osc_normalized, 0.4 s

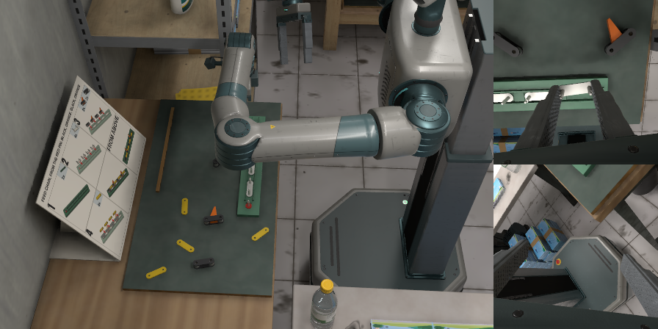R 359 -247 105, -8 68 -73, 51 -60 -61, 128. L 511 -29 96, 0 0 -100, 9 -100 0, 43. Base. Camera 399 1239 1496, 5 -61 -79, -100 -5 -3

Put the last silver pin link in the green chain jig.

[0.000, 0.000, 0.000, 0.000, 0.000, 0.000, -1.00, -0.139, -0.046, -0.136, -0.002, 0.008, -0.079, 0.46, 0.000, 0.000, 0.000]
